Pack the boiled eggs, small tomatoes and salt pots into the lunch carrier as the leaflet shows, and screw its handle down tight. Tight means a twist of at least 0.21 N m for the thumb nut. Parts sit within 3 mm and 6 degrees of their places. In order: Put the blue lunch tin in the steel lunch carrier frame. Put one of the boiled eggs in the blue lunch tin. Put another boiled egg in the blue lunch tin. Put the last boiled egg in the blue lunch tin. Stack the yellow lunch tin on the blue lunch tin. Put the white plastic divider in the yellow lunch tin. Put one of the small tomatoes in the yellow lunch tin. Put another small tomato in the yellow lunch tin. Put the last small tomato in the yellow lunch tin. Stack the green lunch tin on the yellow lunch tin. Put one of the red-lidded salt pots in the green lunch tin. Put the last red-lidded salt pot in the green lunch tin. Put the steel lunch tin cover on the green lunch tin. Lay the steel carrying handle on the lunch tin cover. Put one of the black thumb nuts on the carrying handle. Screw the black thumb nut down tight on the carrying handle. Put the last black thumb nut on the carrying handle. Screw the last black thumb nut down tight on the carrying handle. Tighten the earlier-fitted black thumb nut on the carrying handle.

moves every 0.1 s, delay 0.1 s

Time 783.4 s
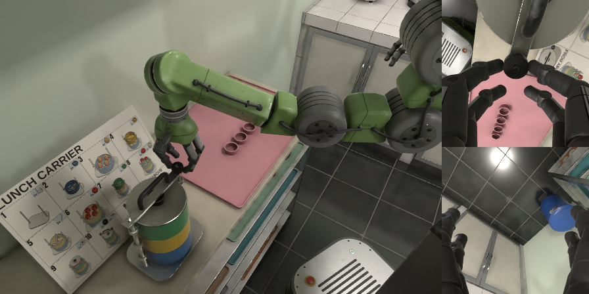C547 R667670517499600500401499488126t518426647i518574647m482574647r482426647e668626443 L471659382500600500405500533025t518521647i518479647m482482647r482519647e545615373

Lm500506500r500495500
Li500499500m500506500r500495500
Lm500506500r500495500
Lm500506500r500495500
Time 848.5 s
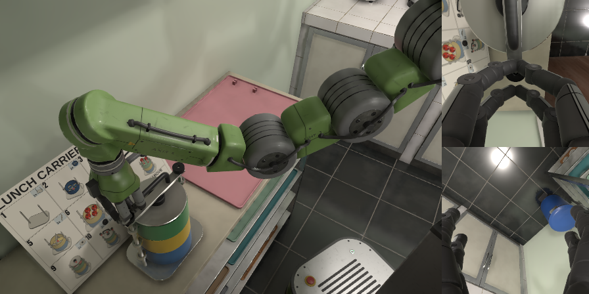C547 R667670517499600500401499488126t518426647i518574647m482574647r482426647e669624442 L446654342499600499584500446000t518506646i518496647m482495647r482506647e517619356

L502499499500442500500
L501499500500445501500
L501503501500465501500
L501506500500490501500
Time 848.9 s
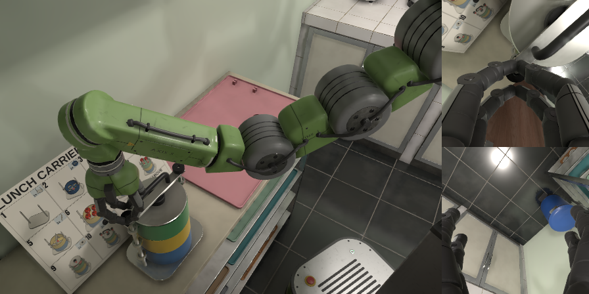C547 R667670517499600500401499488126t518426647i518574647m482574647r482426647e669624442 L446654342500600499597501525000t518506646i518496647m482495647r482506647e517619355

L502505500500521500500
L502502500500544500500
L502501500500556499500
L502500499500558499500
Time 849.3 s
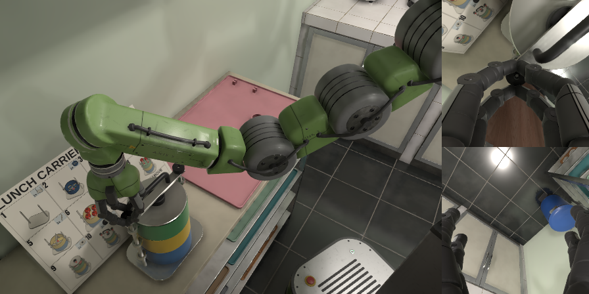C547 R667670517499600500401499488126t518426647i518574647m482574647r482426647e669624442 L446656342499600499600501506000t518506646i518496647m482495647r482506647e517620356

L502500499500559500500
L502500499500559500500
L502500498499558500500
L502500498499558500500
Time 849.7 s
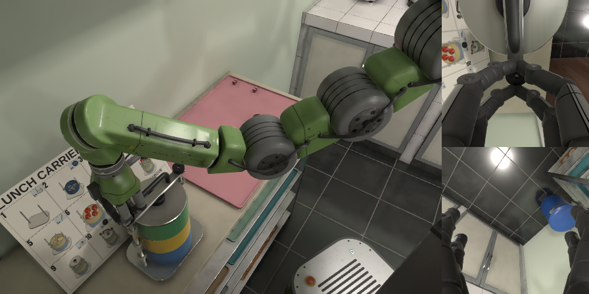C547 R667670517499600500401499488126t518426647i518574647m482574647r482426647e669624442 L446656342499600500571501430000t518506646i518495647m482495647r482506647e518619355

L501500498499558500500
L501500498499558500500
L501500498500558500500
L500500498500558500500
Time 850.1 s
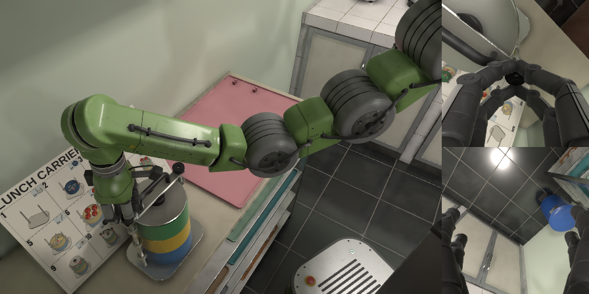C547 R667670517499600500401499488126t518426647i518574647m482574647r482426647e669624442 L446656343499600500497500400000t518506646i518495647m482495647r482506647e518618356

L500500498499558500500
L501500498499558500500
L501500499499558500500
L501500498500558500500
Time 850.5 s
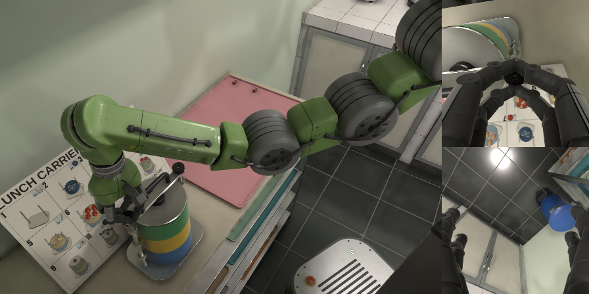C547 R667670517499600500401499488126t518426647i518574647m482574647r482426647e668624442 L446656342500600500424500435000t518506646i518495647m482495647r482506647e519616356

L501500499500558500500
L501500499500558500500
L501500499499559500500
L501500499499559501500
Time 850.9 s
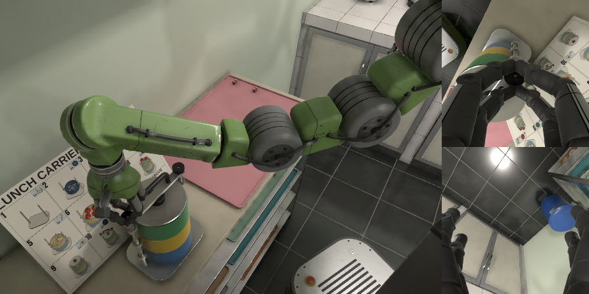C547 R667670517499600500401499488126t518426647i518574647m482574647r482426647e668624442 L446656342500600500401500512000t518505646i518495647m482495647r482506647e519614356

L501500499500558501500i500519491r500480490e502498500
L501500498500554500500i500519491r500481490
L500500498500535500500
L501500499500514500500
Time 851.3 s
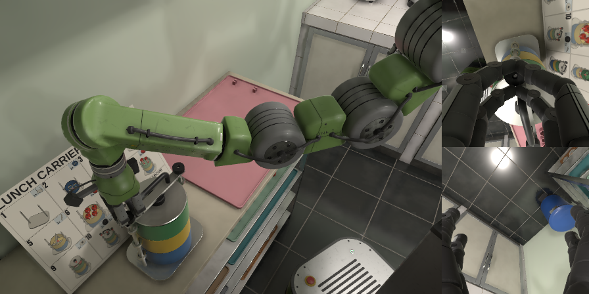C547 R667670517499600500401499488126t518426647i518574647m482574647r482426647e668624442 L446656342500600500441500581000t518505646i518495647m482496647r482506647e520612356

hold
Lr500479490
L500500499
L501496499
L501492499500496500500
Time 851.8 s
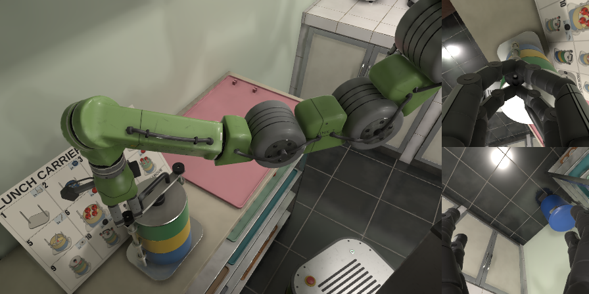C547 R667670517499600500401499488126t518426647i518574647m482574647r482426647e668624442 L446656342500600500452500587000t518505646i518495647m482496647r482506648e520611356

L501493499500477500500i500518491m500517491r500481490
L501496499500456501500t500489495
L502499500500444501500
L502498500500442500500
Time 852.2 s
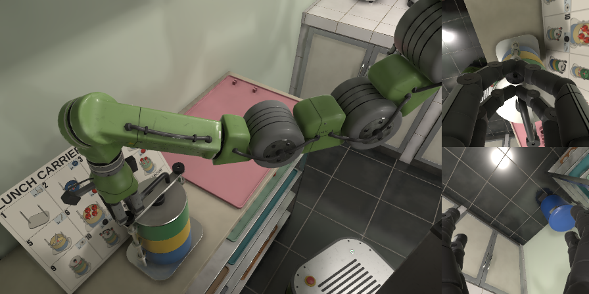C547 R667670517499600500401499488126t518426647i518574647m482574647r482426647e668624442 L446654342500600500427500568000t518506646i518495647m482495647r482506647e520611356

L502499500501442500500t500490495i500516492m500516492r500483491
L502499500501442500500
L502499500500442500500
L501498500500442500500t500489495i500517491m500517491r500482491
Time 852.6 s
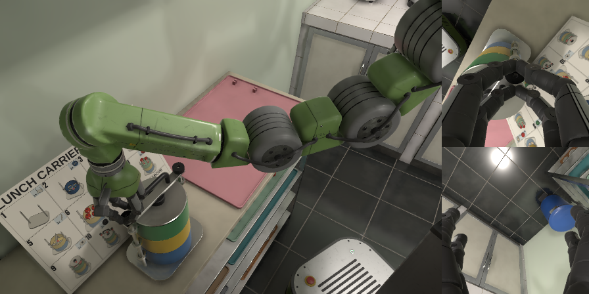C547 R667670517499600500401499488126t518426647i518574647m482574647r482426647e668624442 L447654342500600500400500492000t518506647i518495647m482495647r482506647e519614356

L501500500500442500500
L501499499500442500500
L502499500501442501500
L502498499500442501500i500516492m500516492
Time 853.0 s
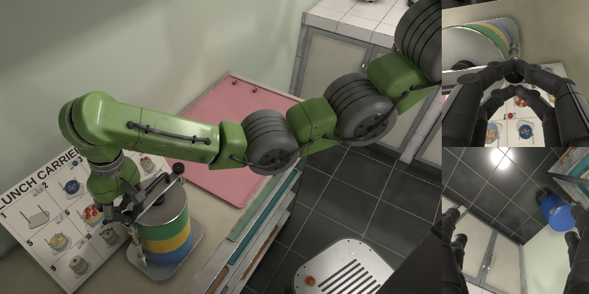C547 R667670517499600500401499488126t518426647i518574647m482574647r482426647e669624442 L446654342500600500439500421000t518506647i518495647m482495647r482506647e518616356

L502499499500442500500
L501499500501442500500r500483491
L501499500501442500500
L502499499501442500500
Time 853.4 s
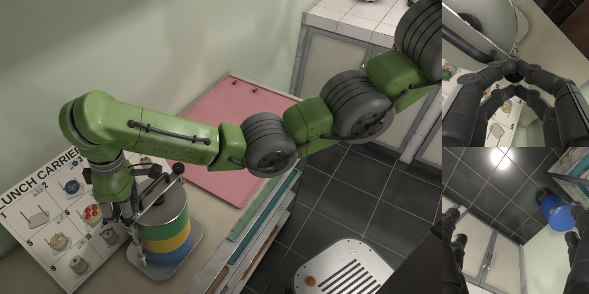C547 R667670517499600500401499488126t518426647i518574647m482574647r482426647e669624442 L446654342499600500517500401000t518506647i518495647m482495647r482506647e518618356

L502499499500442500500m500516491
L502498499500442501500r500482491
L502498500500442501500m500517491
L502499500501442501500t500489494i500517491
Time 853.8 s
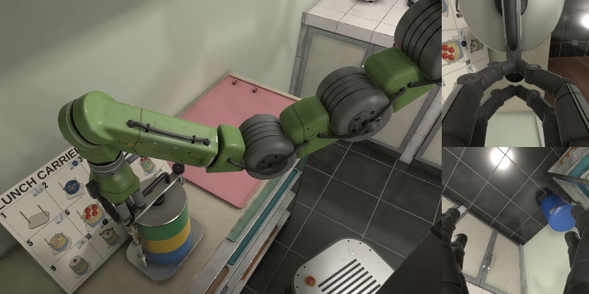C547 R667670517499600500401499488126t518426647i518574647m482574647r482426647e669624442 L446654342499600499584500446000t518506647i518495647m482495647r482506647e517619355

L501499500501443500500
L501499499500446500500t500488494i500518491m500518491r500481490
L501503499500465500500
L502507500500490500500
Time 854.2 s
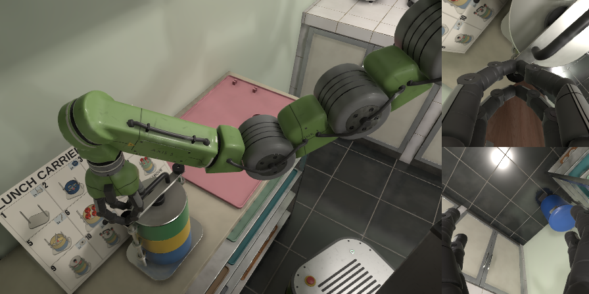C547 R667670517499600500401499488126t518426647i518574647m482574647r482426647e669624442 L446654342500600499597501524000t518506646i518495647m482495647r482506647e517619355

L502505500500521500500
L503504500500544500500
L502504500500556500500
L502504500499559499500
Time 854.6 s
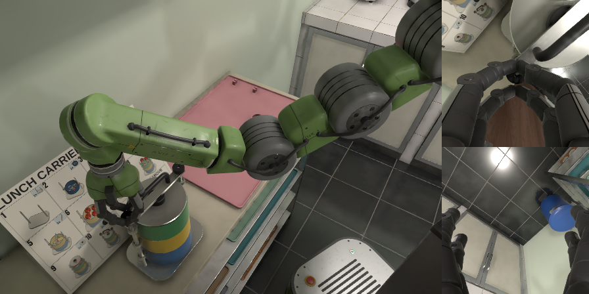C547 R667670517499600500401499488126t518426647i518574647m482574647r482426647e668624442 L446655342499600499600501506000t518506646i518495647m482495647r482506647e517620355

L503504500499560499500
L504504500499560499500
L504504499499559499500
L504504499499559499500
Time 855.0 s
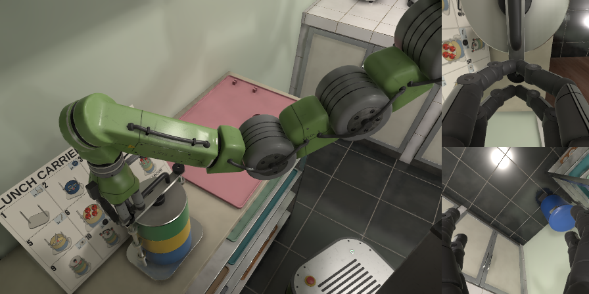C547 R667670517499600500401499488126t518426647i518574647m482574647r482426647e668624442 L445655342498600500572501431000t518506646i518495647m482495647r482506647e517619355

L503504499499559499500
L503504499499559499500
L503504498499560499500
L502504498499560500500
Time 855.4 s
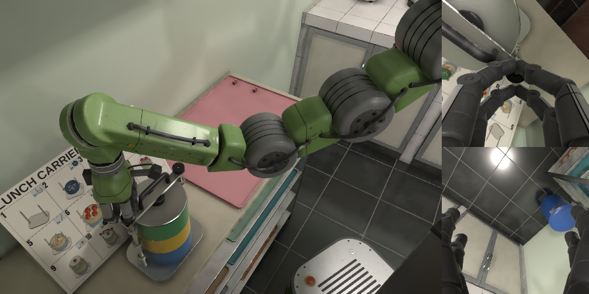C547 R667670517499600500401499488126t518426647i518574647m482574647r482426647e669624442 L446655343499600500498500400000t518506646i518495647m482495647r482506647e517618356

L502504497500559500500
L502504497499559500500
L502504498499559500500
L501504499499560500500
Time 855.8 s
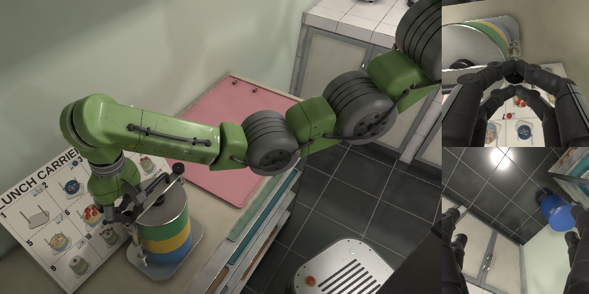C547 R667670517499600500401499488126t518426647i518574647m482574647r482426647e669624442 L446655342499600500425499434000t518506646i518495647m482495647r482506647e518617356

L501504498500560499500
L501504498500560499500
L501503499500560500500
L502501499499559501500
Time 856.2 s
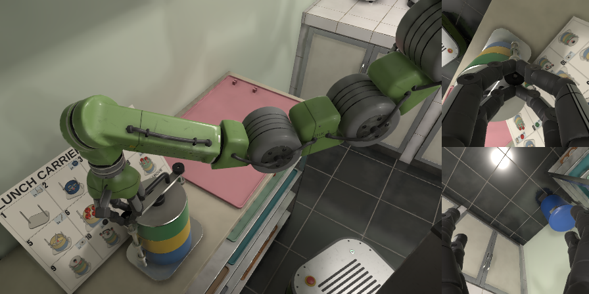C547 R667670517499600500401499488126t518426647i518574647m482574647r482426647e668624442 L446656342500600500401500512000t518505646i518495647m482496647r482506647e519615356

L502501498499559500500
L501501499500556500500
L501501499500536500500
L500501498500515500500
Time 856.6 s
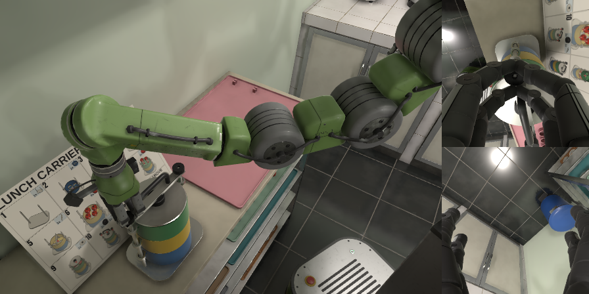C547 R667670517499600500401499488126t518426647i518574647m482574647r482426647e668624442 L446656342500600500440500580000t518505646i518494647m482496647r482507647e520612356

hold
L501501499500501500500
hold
L501500499
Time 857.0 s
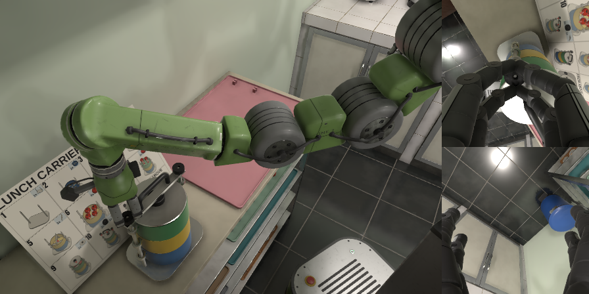C547 R667670517499600500401499488126t518426647i518574647m482574647r482426647e668624442 L446656342500600500451500587000t518505646i518494647m482496647r482507647e520612356

L501495499
L501490499500496500500
L501490499500477501500
L502494499500456501500
L502498500501445500500
